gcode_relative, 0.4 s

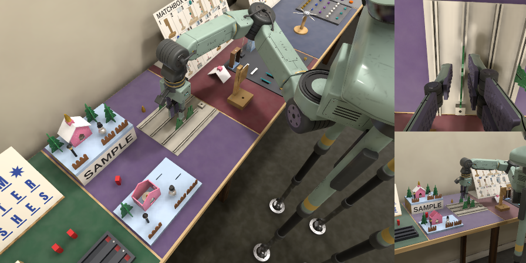R 625 93 111, 0 0 -100, 99 -17 0, 20. Base. Camera 305 590 827, 25 -52 -82, -90 -44 0

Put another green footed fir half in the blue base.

G91 G1 X0.6 Y-6.4 Z-2.5 A0.4 B-0.2 C-1.4 S20.0
